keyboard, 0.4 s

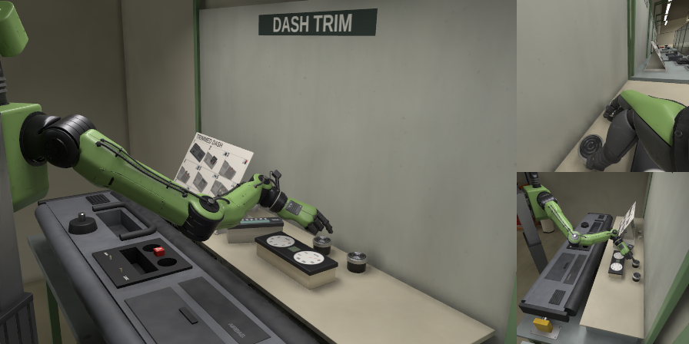R 183 542 1333, 50 75 44, 73 -9 -67, 51, tips 15 1 125, 15 91 126, 6 44 74, -10 41 66. Base. Camera 1505, 0 27 96, 100 -1 0

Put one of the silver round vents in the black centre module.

> d9 f22 w9 i1 q1 j2 x1
